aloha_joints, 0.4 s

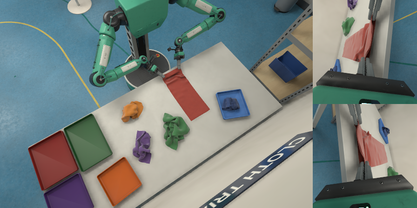R joints 64 45 -113 134 -21 -63 19, 455 -71 811, 76 47 -45, 52 0 86, 3. L joints 57 49 -105 134 -20 -59 13, 456 83 811, 76 -47 -46, -52 0 -86, 3. Torso joints 591. Base. Camera 1024 -467 2015, -31 17 -94, 53 85 -1
[0.988, 0.857, -1.840, 2.342, -0.352, -1.038, 0.226, 0.02, 1.112, 0.792, -1.979, 2.335, -0.365, -1.096, 0.330, 0.02, 0.591, 0.000, 0.000, 0.000]

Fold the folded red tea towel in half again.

[1.191, 0.859, -1.807, 2.339, 0.133, -0.956, 0.156, 0.00, 1.329, 0.801, -1.953, 2.332, 0.110, -0.960, 0.283, 0.00, 0.591, 0.000, 0.000, 0.000]
